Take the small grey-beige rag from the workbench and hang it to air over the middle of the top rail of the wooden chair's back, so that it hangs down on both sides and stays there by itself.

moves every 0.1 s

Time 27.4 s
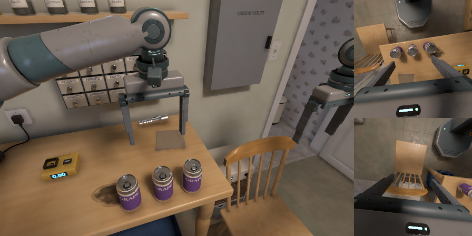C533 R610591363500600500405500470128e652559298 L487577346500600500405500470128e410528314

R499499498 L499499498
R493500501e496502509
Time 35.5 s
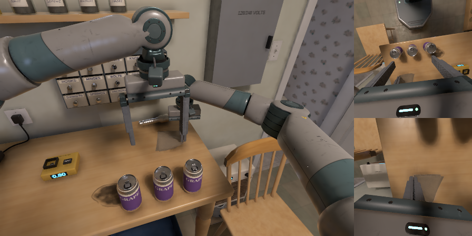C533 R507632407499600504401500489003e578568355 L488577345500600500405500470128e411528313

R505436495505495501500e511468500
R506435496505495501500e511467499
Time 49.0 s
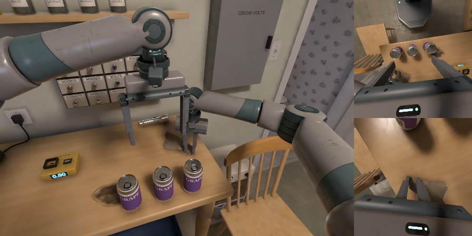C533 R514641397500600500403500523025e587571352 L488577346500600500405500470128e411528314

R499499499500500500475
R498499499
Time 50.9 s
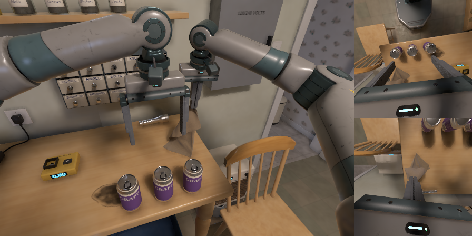C533 R517583404495598519402498482002e591544352 L488577346500600500405500470128e411527314

R509442508506488500500e502472495
R508452507505490500500
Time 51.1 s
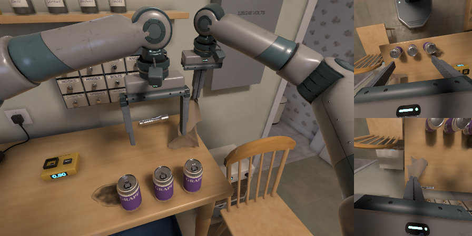C533 R518573406493597522403499475002e591539351 L488577346500600500405500470128e411527313

R506463505504492499500
R503479502
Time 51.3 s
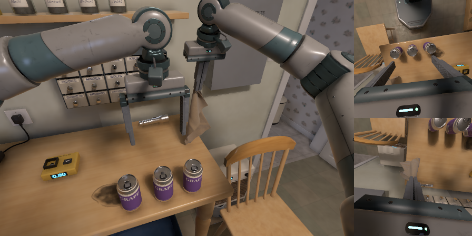C533 R519567407492597524404500471002e592536350 L488577346500600500405500470128e411527314

R501489500
R500497499501500500500
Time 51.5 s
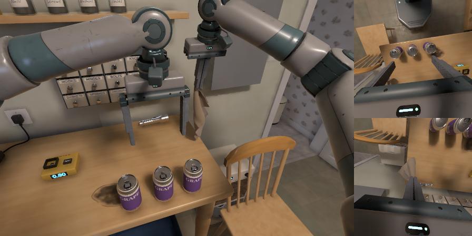C533 R520566407493597524405500470002e591534350 L488577346500600500405500470128e411527314

hold
hold
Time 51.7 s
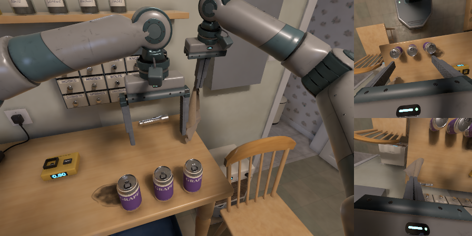C533 R520566407492597525405500470002e592534350 L488577346500600500405500470128e411527313

hold
hold
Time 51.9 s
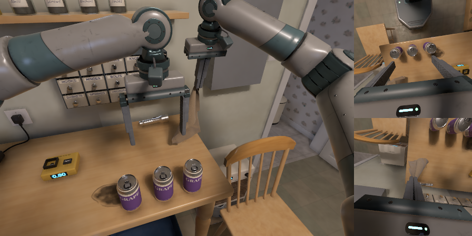C533 R520566407492597525405500470002e592534350 L488577346500600500405500470128e411527314

hold
hold
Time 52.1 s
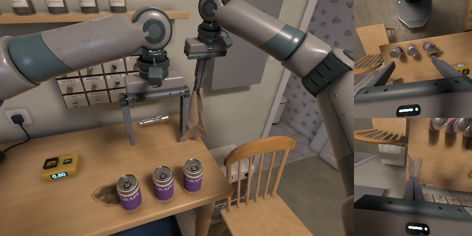C533 R520566407492597525405500470002e592534350 L488577346500600500405500470128e411527314

hold
hold
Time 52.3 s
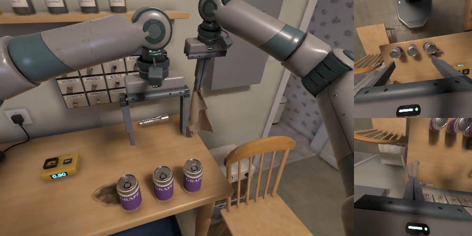C533 R520566407492597525405500470002e592534350 L488577346500600500405500470128e411527313

hold
hold
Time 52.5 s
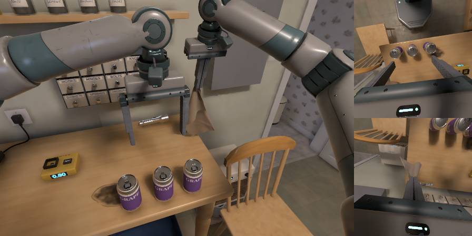C533 R520566407492597525405500470002e592534350 L488577346500600500405500470128e411527313

hold
hold
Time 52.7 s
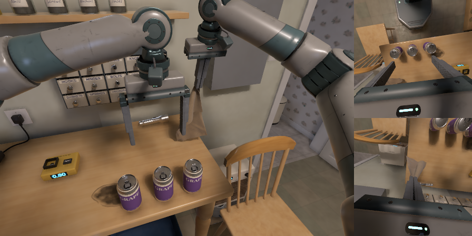C533 R520566407492597525405500470002e592534350 L488577346500600500405500470128e411527313

hold
hold
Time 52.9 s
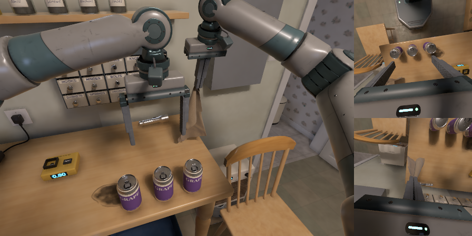C533 R520566407492597525405500470002e592534350 L488577346500600500405500470128e411527313

hold
hold
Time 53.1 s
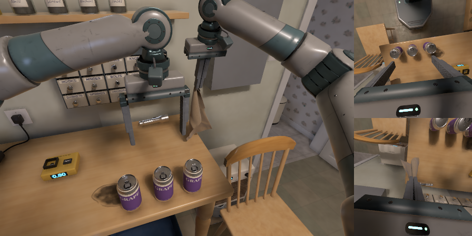C533 R520566407492597525405500470002e592534350 L488577346500600500405500470128e411527313

hold
hold
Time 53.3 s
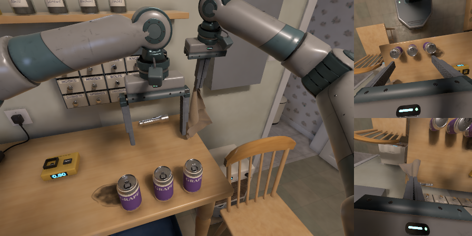C533 R520566407492597525405500470002e592534350 L488577346500600500405500470128e411527313

hold
hold
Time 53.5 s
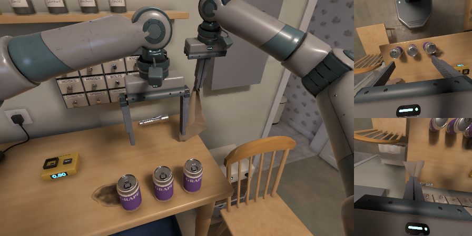C533 R520566407492597525405500470002e592534350 L488577346500600500405500470128e411527313

hold
hold
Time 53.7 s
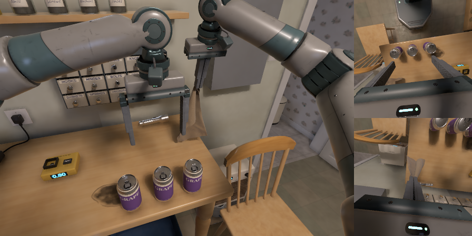C533 R520566407492597525405500470002e592534350 L488577346500600500405500470128e411527313

hold
hold
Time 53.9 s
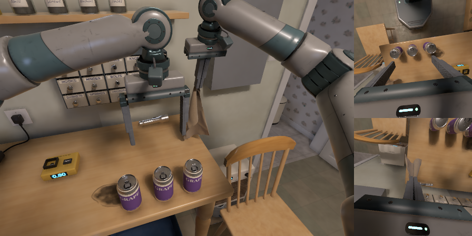C533 R520566407492597525405500470002e592534350 L488577346500600500405500470128e411527313

hold
hold
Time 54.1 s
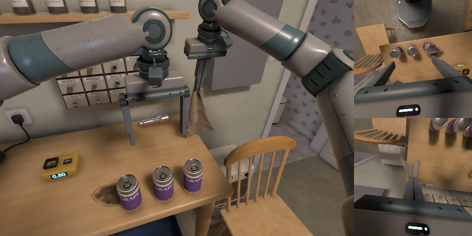C533 R520566407492597525405500470002e592534350 L488577346500600500405500470128e411527313

hold
hold
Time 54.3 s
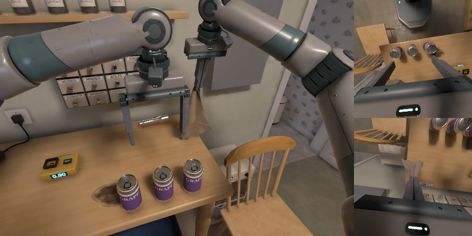C533 R520566407492597525405500470002e592534350 L488577346500600500405500470128e411527313

hold
hold
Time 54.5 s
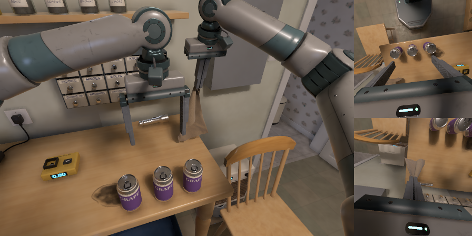C533 R520566407492597525405500470002e592534350 L488577346500600500405500470128e411527314

hold
hold
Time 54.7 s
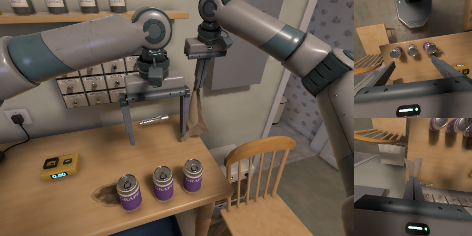C533 R520566407492597525405500470002e592534350 L488577346500600500405500470128e411527313

hold
hold
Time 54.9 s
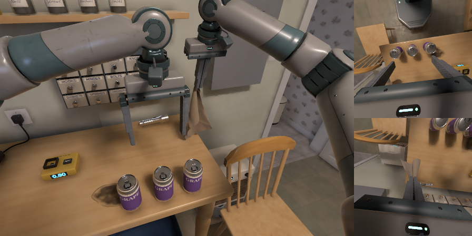C533 R520566407492597525405500470002e592534350 L488577346500600500405500470128e411527313

hold
hold
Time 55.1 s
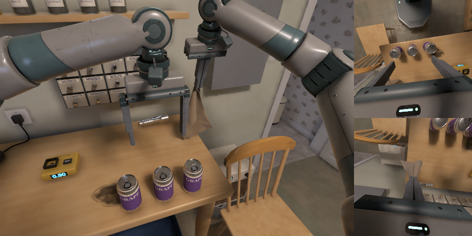C533 R520566407492597525405500470002e592534350 L488577346500600500405500470128e411527313

hold
hold
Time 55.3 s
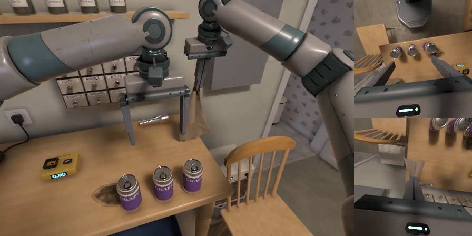C533 R520566407492597525405500470002e592534350 L488577346500600500405500470128e411527313

hold
hold
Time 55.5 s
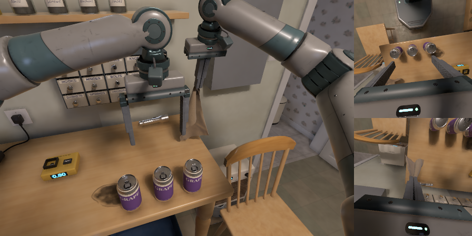C533 R520566407492597525405500470002e592534350 L488577346500600500405500470128e411527313

hold
hold
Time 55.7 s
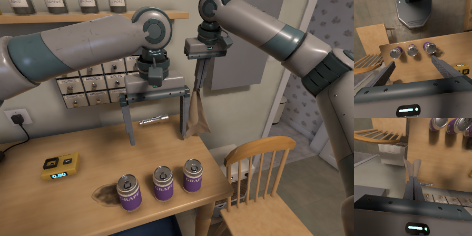C533 R520566407492597525405500470002e592534350 L488577346500600500405500470128e411527313

hold
hold
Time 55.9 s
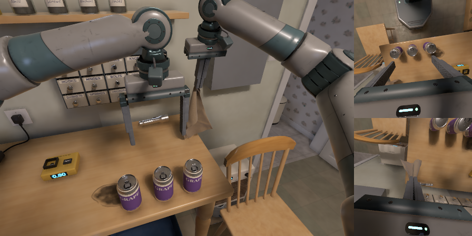C533 R520566407492597525405500470002e592534350 L488577346500600500405500470128e411527313

hold
hold
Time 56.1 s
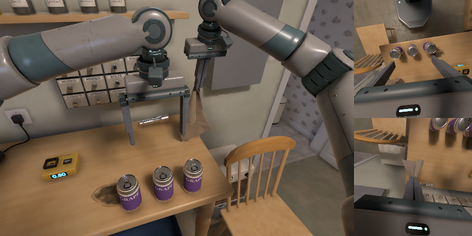C533 R520566407492597525405500470002e592534350 L488577346500600500405500470128e411527313

hold
hold
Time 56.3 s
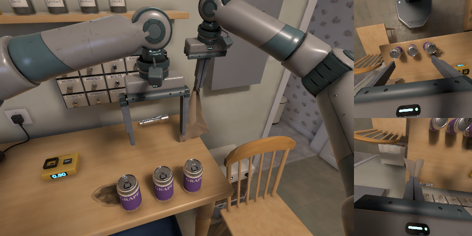C533 R520566407492597525405500470002e592534350 L488577346500600500405500470128e411527313

hold
hold
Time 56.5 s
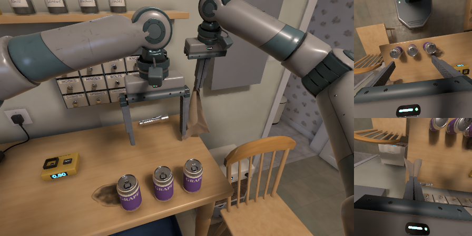C533 R520566407492597525405500470002e592534350 L488577346500600500405500470128e411527313

hold
hold
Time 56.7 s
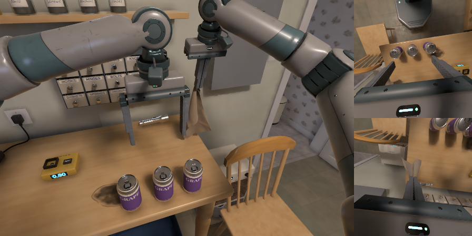C533 R520566407492597525405500470002e592534350 L488577346500600500405500470128e411527313

hold
hold
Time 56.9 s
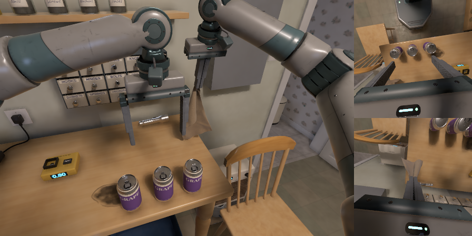C533 R520566407492597525405500470002e592534350 L488577346500600500405500470128e411527313

hold
hold
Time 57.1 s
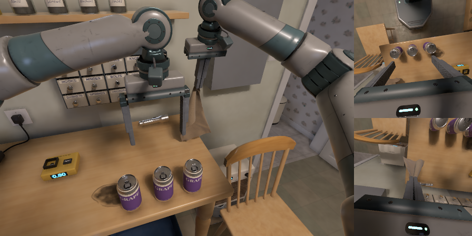C533 R520566407492597525405500470002e592534350 L488577346500600500405500470128e411527313

hold
hold
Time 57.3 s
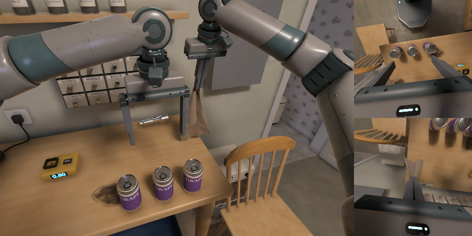C533 R520566407492597525405500470002e592534350 L488577346500600500405500470128e411527313

hold
hold
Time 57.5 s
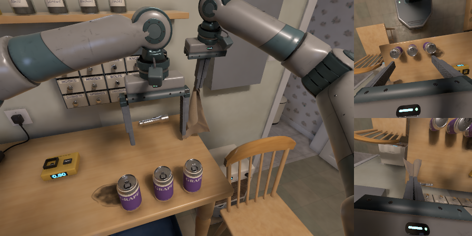C533 R520566407492597525405500470002e592534350 L488577346500600500405500470128e411527313

hold
hold
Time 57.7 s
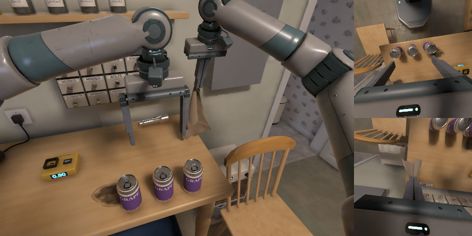C533 R520566407492597525405500470002e592534350 L488577346500600500405500470128e411527313

hold
hold
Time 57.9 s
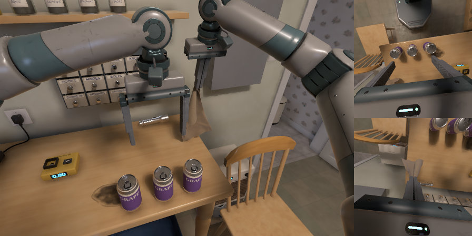C533 R520566407492597525405500470002e592534350 L488577346500600500405500470128e411527313

hold
hold
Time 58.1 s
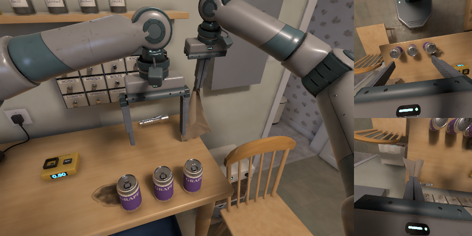C533 R520566407492597525405500470002e592534350 L488577346500600500405500470128e411527313

hold
hold
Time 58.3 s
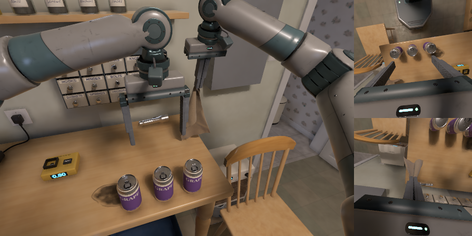C533 R520566407492597525405500470002e592534350 L488577346500600500405500470128e411527313

R510500502
R523503506
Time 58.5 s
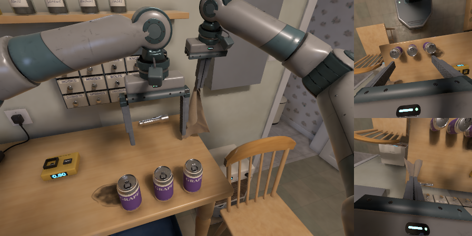C533 R522566408492597525405500470002e592535350 L488577346500600500405500470128e411527314

R539507512
R550510516
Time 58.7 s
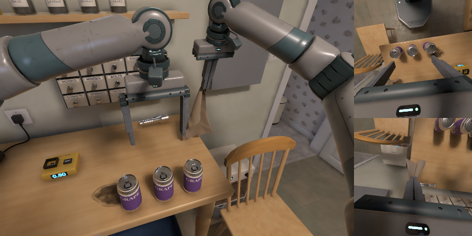C533 R529568411492597525405500470002e596536349 L488577346500600500405500470128e411527314

R557513518
R559515518e532512486
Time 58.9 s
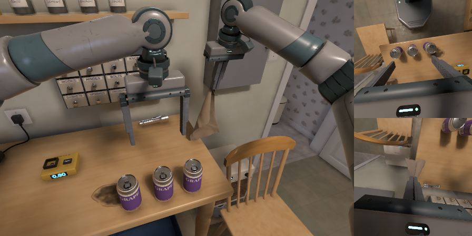C533 R536570413492597524405500470002e602538346 L488577346500600500405500470128e411527313

R559518518e530513486
R558520518e526512487
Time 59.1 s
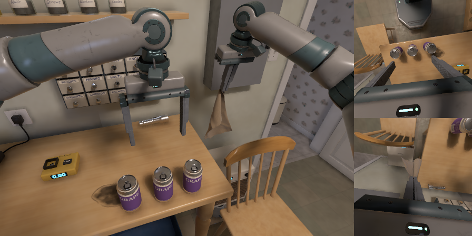C533 R550574418492597524405499470002e607541344 L488577346500600500405500470128e411528314

R558523518e524514487
R557525518e522514487
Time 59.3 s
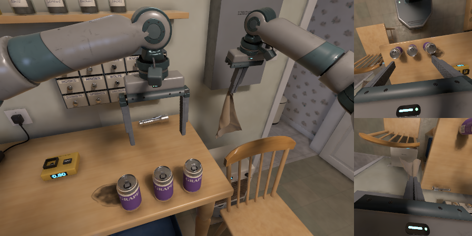C533 R560578421492597524405500470002e612543341 L488577346500600500405500470128e411527314

R556527517
R555528517
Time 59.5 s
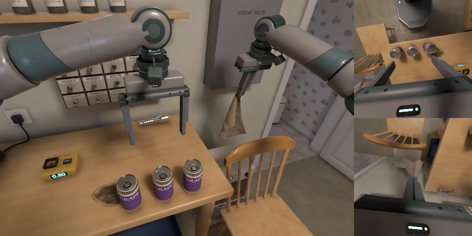C533 R570583424492597524405499470002e616545339 L488577346500600500405500470128e411527313

R554530517
R554530516
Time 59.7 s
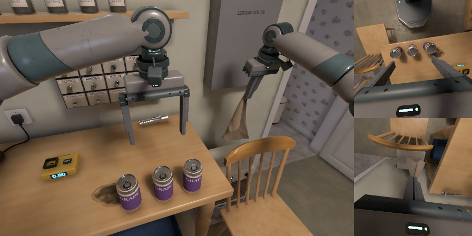C533 R580589428492597524405499470002e619548337 L488577346500600500405500470128e411527313

R554531512
R554531504
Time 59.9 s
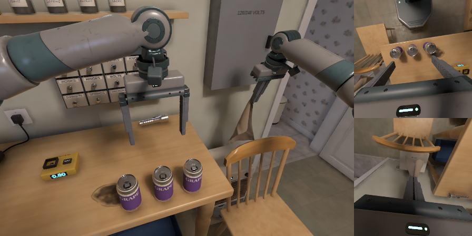C533 R589595430492597524405499470002e621550336 L488577346500600500405500470128e411527313

R548531488e526512478
R542528473
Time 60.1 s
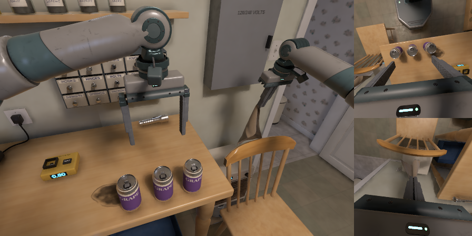C533 R598601428492597525405500470002e625552332 L488577345500600500405500470128e410527313

R532524458
R524520450
